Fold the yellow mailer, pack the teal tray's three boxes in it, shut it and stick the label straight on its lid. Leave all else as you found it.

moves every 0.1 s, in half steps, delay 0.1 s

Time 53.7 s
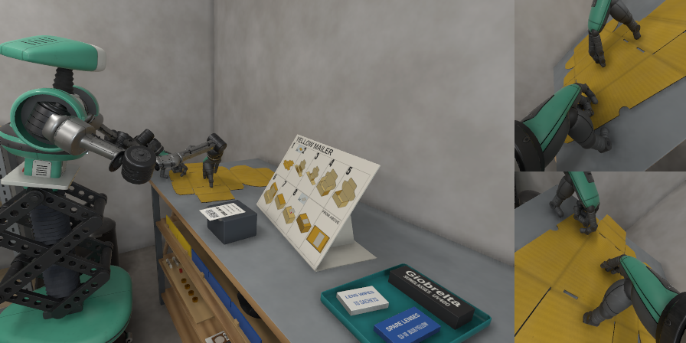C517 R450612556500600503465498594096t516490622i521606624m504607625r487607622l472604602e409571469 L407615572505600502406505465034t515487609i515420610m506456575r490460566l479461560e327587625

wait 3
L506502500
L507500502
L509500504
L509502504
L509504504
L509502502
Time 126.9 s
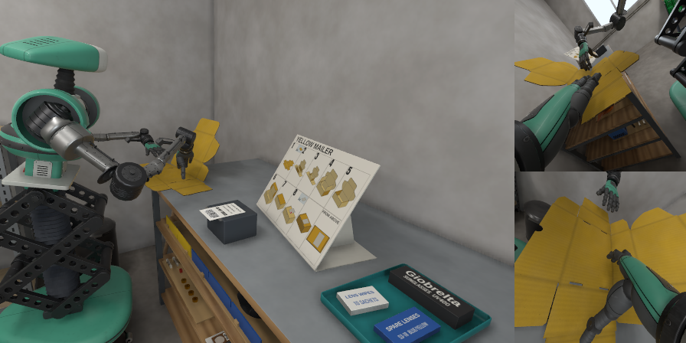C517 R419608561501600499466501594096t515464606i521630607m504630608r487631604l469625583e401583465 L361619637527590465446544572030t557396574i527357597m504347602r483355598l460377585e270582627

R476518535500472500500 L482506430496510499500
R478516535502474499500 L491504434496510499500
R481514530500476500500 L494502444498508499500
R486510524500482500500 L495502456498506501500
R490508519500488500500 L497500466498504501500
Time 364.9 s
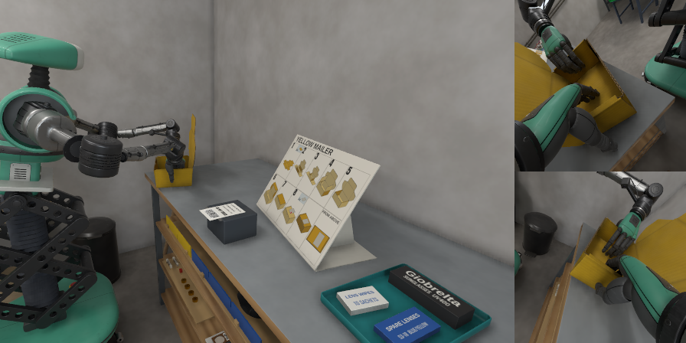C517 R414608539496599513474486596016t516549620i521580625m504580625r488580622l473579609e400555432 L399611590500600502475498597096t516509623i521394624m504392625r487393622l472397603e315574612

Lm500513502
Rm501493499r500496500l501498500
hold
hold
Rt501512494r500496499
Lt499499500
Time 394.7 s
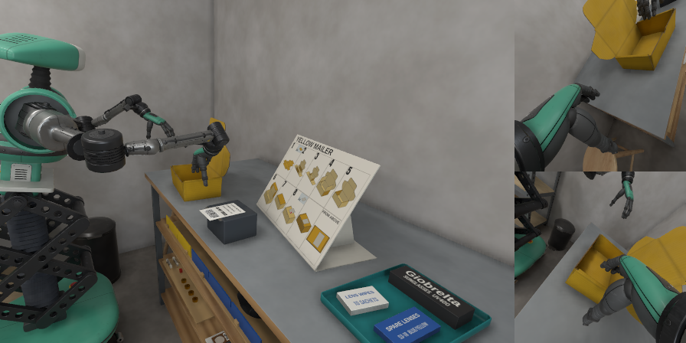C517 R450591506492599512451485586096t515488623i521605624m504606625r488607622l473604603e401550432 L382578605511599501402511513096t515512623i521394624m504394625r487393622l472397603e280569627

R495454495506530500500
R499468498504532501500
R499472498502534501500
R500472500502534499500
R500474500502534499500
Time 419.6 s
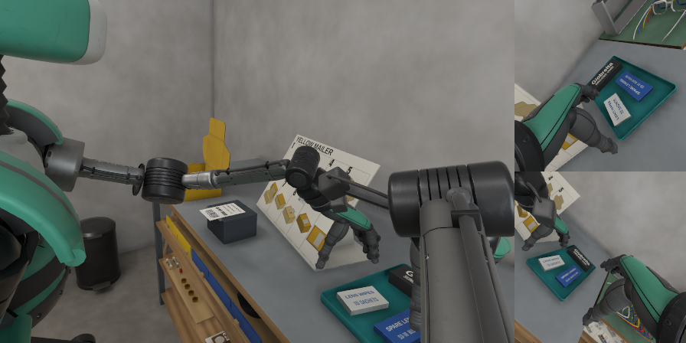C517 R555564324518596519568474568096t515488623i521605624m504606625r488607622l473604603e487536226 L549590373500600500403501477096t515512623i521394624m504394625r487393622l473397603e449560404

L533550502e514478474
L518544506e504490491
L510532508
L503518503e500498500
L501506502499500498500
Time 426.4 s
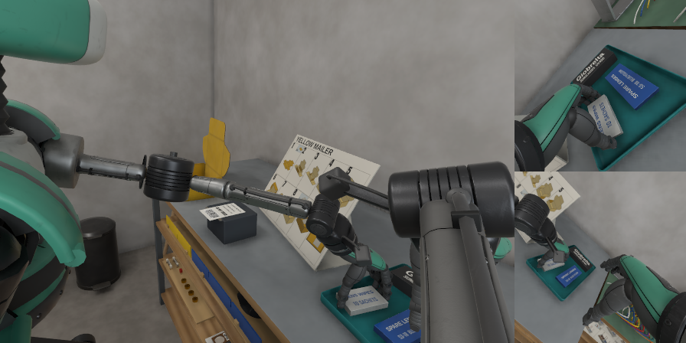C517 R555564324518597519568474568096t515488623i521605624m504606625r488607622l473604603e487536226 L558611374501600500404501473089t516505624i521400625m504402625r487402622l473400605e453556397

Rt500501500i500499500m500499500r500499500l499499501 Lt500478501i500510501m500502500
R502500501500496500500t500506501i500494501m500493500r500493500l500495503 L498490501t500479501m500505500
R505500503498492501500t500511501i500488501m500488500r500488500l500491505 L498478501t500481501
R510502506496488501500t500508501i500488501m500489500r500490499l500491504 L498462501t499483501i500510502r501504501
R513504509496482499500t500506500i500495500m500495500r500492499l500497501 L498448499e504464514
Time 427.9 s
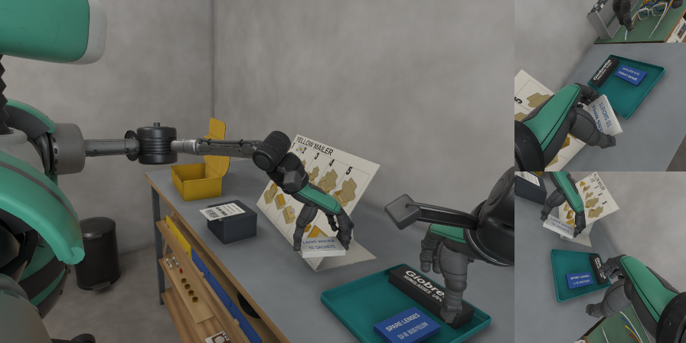C517 R565572334508599514523485596072t515504625i521590626m504591625r488592621l472593608e504548243 L532583382502600500400502493084t515502625i521402626m504402625r488403622l473409608e436545429

R512526532491470496500 L430482555501526502500
R511528536491468496500 L431488559499528502500
R510530539493468496500 L432492563499528502500
R509532543493470496500 L433492567501528502500
R509534543492470494500 L435494569500528500500
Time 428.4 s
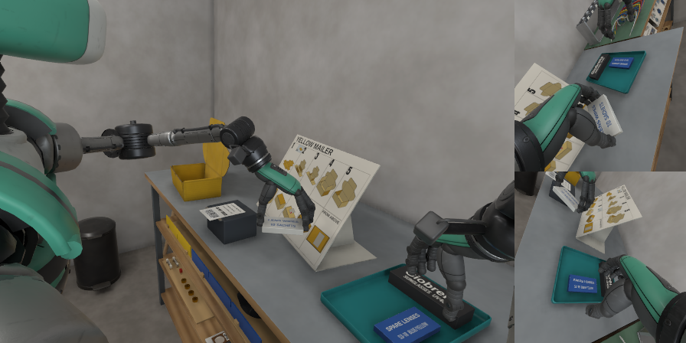C517 R568578341507599509497491600073t515503625i521591626m504591625r488592621l472593608e511552258 L515579394502600500401502515084t515502625i521402626m504402625r488403622l473408608e416547443

R507538542492468494500 L438496570498528501500
R508546539493468496500 L440498571499528502500
R507552535493470496500 L442498571501528502500
R506556530493474498500 L447500567500526500500e441496511
R504556524498480499500 L457500559500522500500
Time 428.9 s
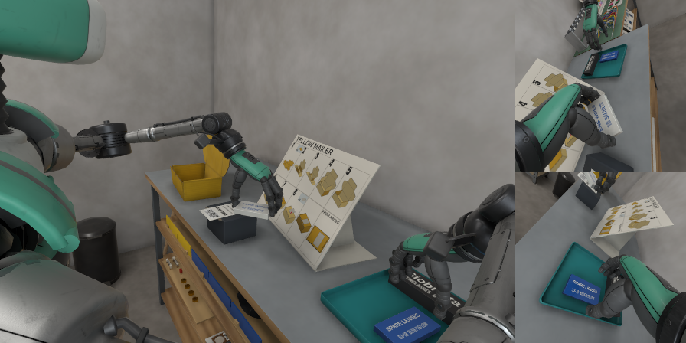C517 R570589352509599505469498595073t515503625i521591626m504591625r488592621l472593608e515555275 L499578412502600499408502539084t515502625i521402626m504402625r488403622l473408608e397548449

R504548515499488498500 L468498545500516500500
R502538508499492498500 L479498532501512502500
R501522504 L487498520
hold
hold
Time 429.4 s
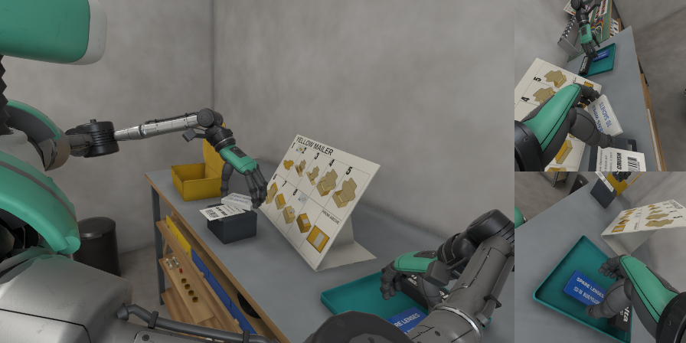C517 R571602357510599504455501589073t515503625i521591626m504591625r488592621l472593608e516558284 L490578424502600499415502553084t515502625i521402626m504402625r488403622l473408608e389547450

L500498500
hold
R500504500
R500510500 L500500500
R499518498
R501524498e500502500
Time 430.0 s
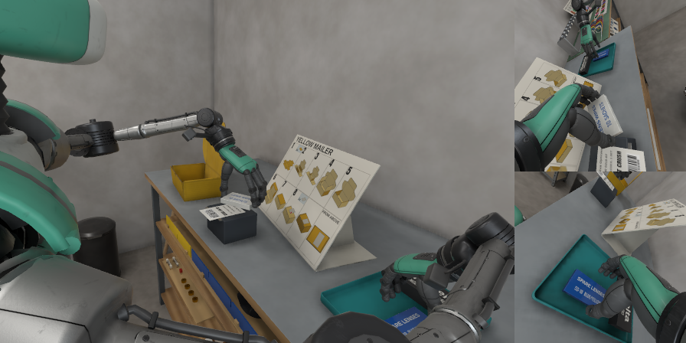C517 R571603357510599504456501590073t515503625i521591626m504591625r488592621l472593608e515558284 L490578425501600499415501553084t515502625i521402626m504402625r488403622l473408608e389547450

R502528499
R502526499
R500524500
R501516498
R501510498
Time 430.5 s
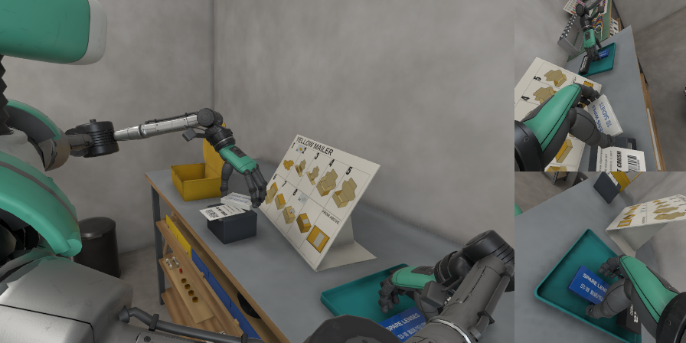C517 R572609357510599504456501590073t515503625i521591626m504591625r488592621l472593608e515560284 L490578425501600499415501553084t515502625i521402626m504402625r488403622l473407608e389547450

hold
hold
hold
Rt500503500i500498500m500496500r500495500l500497501
Rt500504500i500497500m500495500r500494500l500496501
Ri500497500m500495500r500494500l500496501
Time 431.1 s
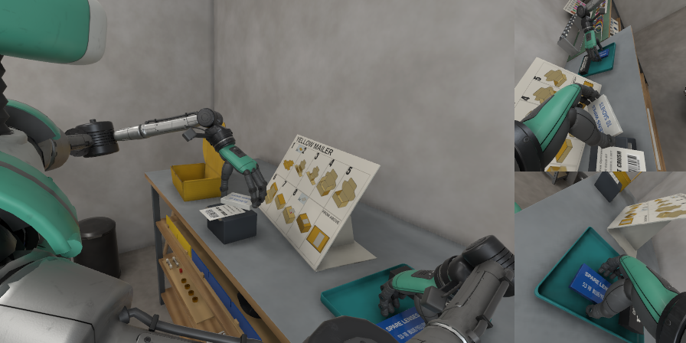C517 R572611356510599504456501590071t515504625i521590626m504589625r488589621l472591609e515560285 L490578425501600499415501553084t515502625i521402626m504402625r488403622l473407608e389547450

Rt500504500i500497500m500495500r500494500l500494500
Rt500504500i500496500m500495500r500495500l500494500
Rm500495500r500495500l500495500
Rt500504500i500496500m500495500r500495500l500495500
Rt500504500i500496500m500495500r500495500l500495500
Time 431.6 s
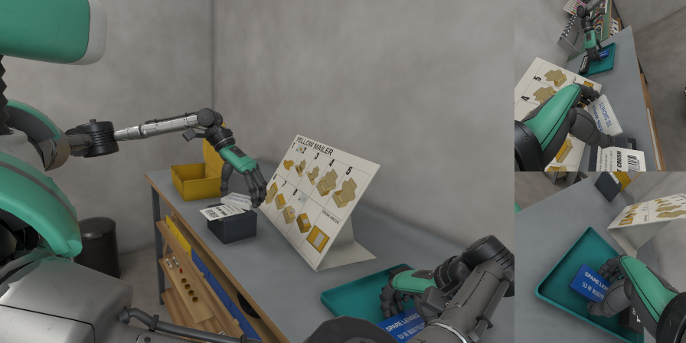C517 R572611356510599504456501590059t515509625i521584626m504581626r488581621l473583609e515560285 L490578425501600499415501553084t515502625i521402626m504402625r488403622l473407608e389547450

Rt500504500i500496500m500495500r499495500l500495500 Lt500483501m501505500r499503500
Rt500499500i500496500m500500499r500495500l500495500
Ri500495500m500501500r500501500l500495500
Ri500495500l500495500
Ri500494500l500495500
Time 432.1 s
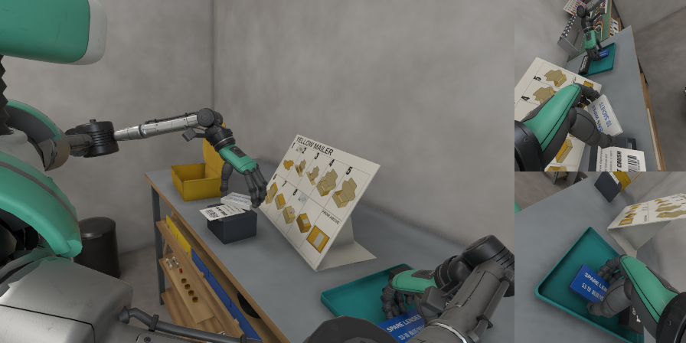C517 R572611356510599504456501590055t515509625i521578626m504579625r488577621l473574609e515560285 L490578425501600499415501553084t515502625i521402626m504402625r487403621l473407608e389547450

Rt500507499i500498499m500498499r500500501l500502500 Lr500504501
Rt501515499i500495499m500496499r500499500
R500496500t501521498i500492499m500495499r500498500
R500488500t501518498r500497499
R498476501t501518498i499487498m500493499l500498500
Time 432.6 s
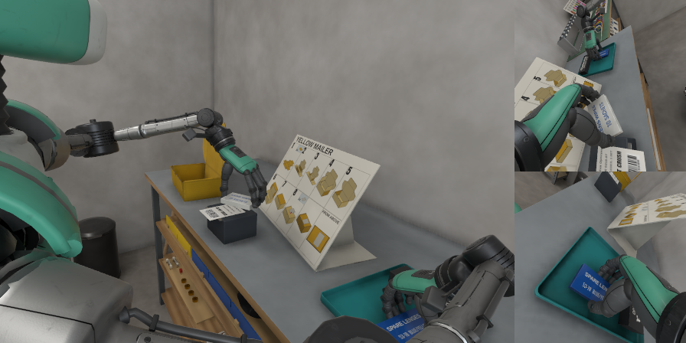C517 R572610356510599504456501590051t515513624i521578626m504579625r488578622l473575609e515560285 L490578425501600499415501553084t515502625i521402626m504402625r487403622l473407608e389547450

R498462499
R494450500
R487438499
R477432498
R460426496
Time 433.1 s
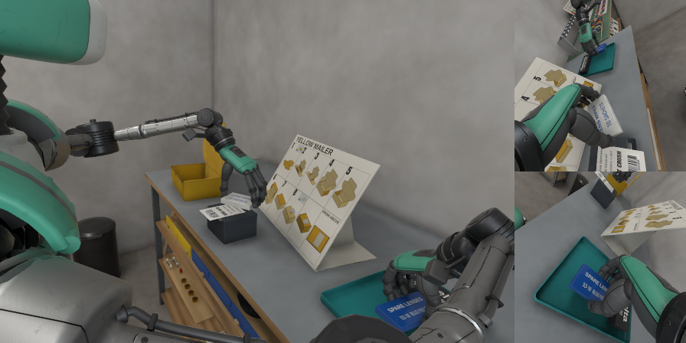C517 R570599356510599504456501590050t516512625i521578625m504578625r488576621l473573609e516557282 L490578425501600499415501553084t515502625i521402626m504402625r487403622l473407608e389547450

R439424497e499482447
R424432495501502502500 Lm500504501r501503500
R420444494501504502500
R421458498501504502500
R428470500501504502500
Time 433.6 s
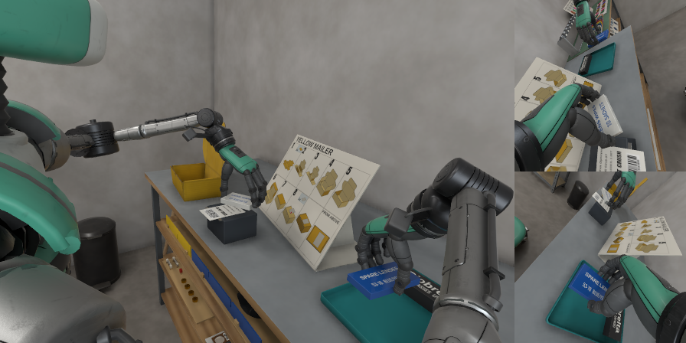C517 R555583355510599504457501590050t516512625i521578625m504578625r488576621l473573609e515554269 L490578425501600499415501553084t515502625i521402626m504402626r488402621l473407608e389548450

R438482502
R451488500501502502500
R463494501
R475496500
R487498499
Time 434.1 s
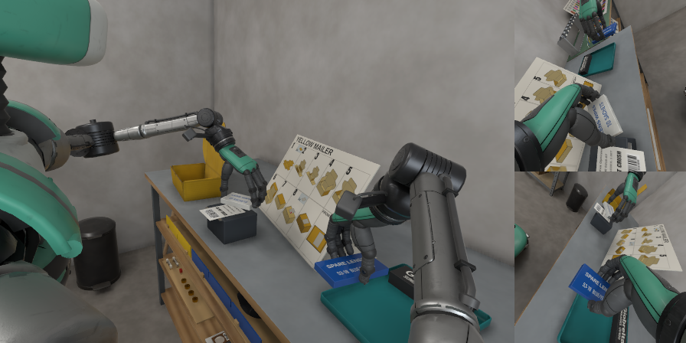C517 R540578355510599504459500591050t516512625i521578625m504578625r488576621l473573609e513553261 L490578425501600499415501553084t515502625i521402626m504402626r488402621l473407608e389548450

hold
hold
Rt500518497r500499501
B500502500
B500507500
B501514500
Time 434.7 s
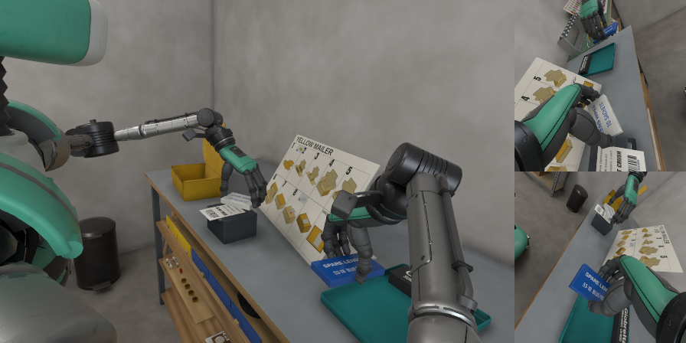C517 R539578355509599504459500591050t515512624i521577625m504578625r488576622l473573609e512553261 L490578425501600499415501553084t515502625i521402626m504402626r488402621l473407608e389548451

B501521500
B501527500
B501534500
B502540500
B502546500
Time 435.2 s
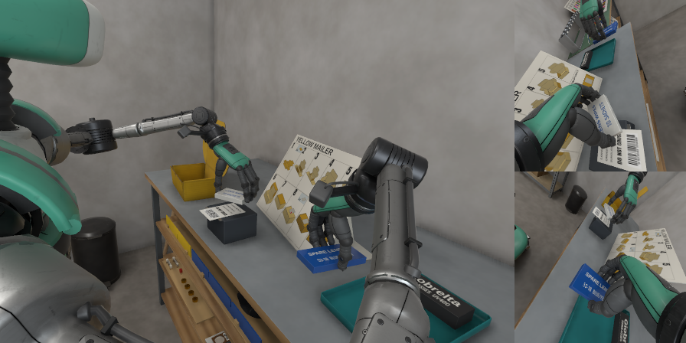C517 R533578365509599504459500591051t515512624i521577625m504578625r488576622l473573609e506553271 L484578435501600500415501553084t515502625i521402626m504402626r488402621l473407608e383548461

B502551500
B502556500
B503560500
B503563500
Rt500518498i500488498r500498500 B503567499
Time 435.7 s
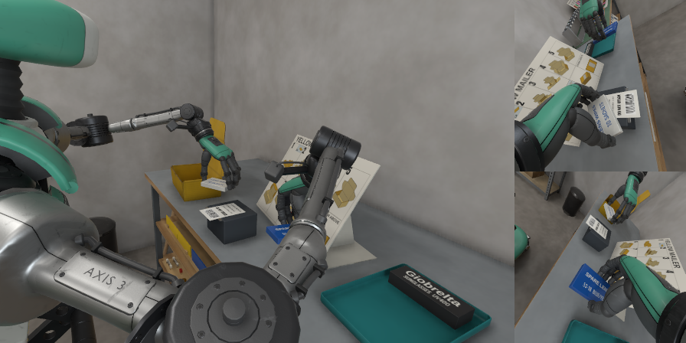C517 R521578386509599504459500591051t515512624i521577625m504578625r488576622l473573609e492553294 L471578455501600500415501553084t515502625i521402626m504402626r488402621l473407608e369548484

B503570500
B503572500
B503572500
B503573499
B503573500
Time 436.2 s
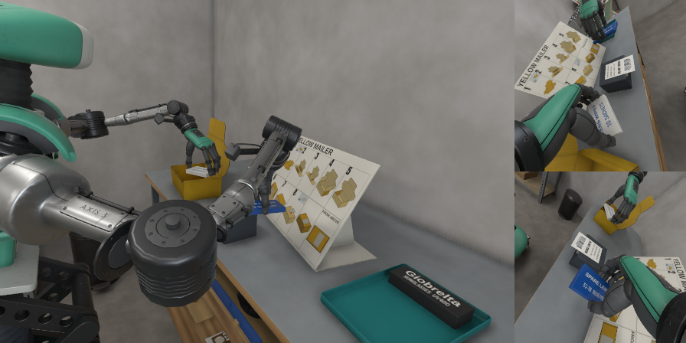C517 R500578420510599504459500591051t515512624i521577625m504577625r488575622l473573609e474553325 L451578490501600499415501553084t515502625i521402626m504402626r488402621l473407608e350548515

B503572500
B503571500
B503569500
B503566500
B502563500
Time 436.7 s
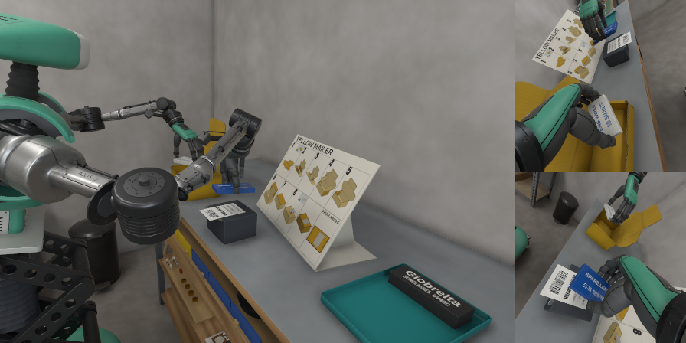C517 R481578452510599504459500591051t515512624i521577625m504577625r488575622l473573609e455553357 L432578522501600499415501553084t515502625i521402626m504402626r488402621l473407608e331548547

L501498498500502500500t501484501m499505500r500504501 B502559500
B502555500
B502550500
L501500498 B502544500
B502538500
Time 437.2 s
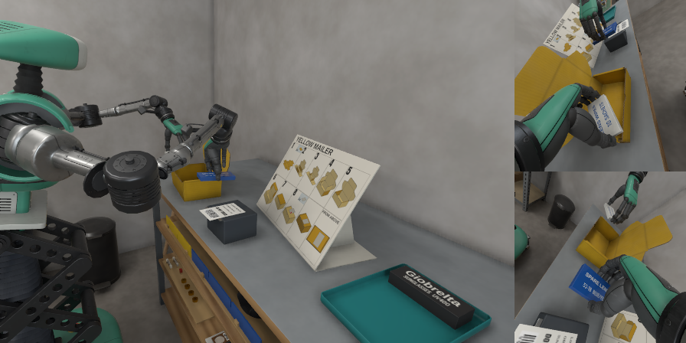C517 R467578476510599504459500591051t515512624i521577625m504577625r488575622l473573609e439553383 L418578545501600499416502554084t516502625i521402626m504402626r487403622l473407608e316548573

B502532500
B501526500
B501519500
Lt499483501r501503500 B500513500
hold
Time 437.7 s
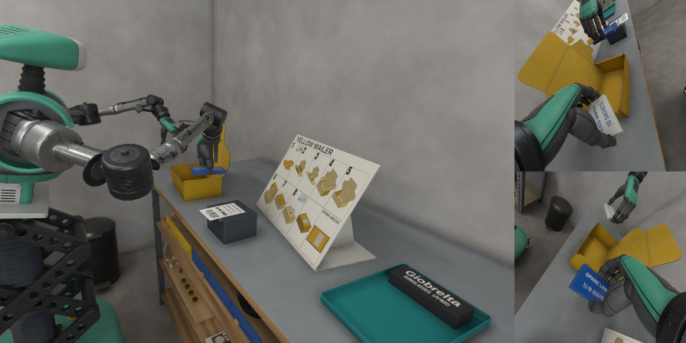C517 R458578491510599504459500591051t515512624i521577625m504577625r488575622l473573609e431553397 L409578560501600499416502554084t516502625i521402626m503402626r487403622l473407608e308548587

hold
hold
hold
Lt498484501m501504500
hold
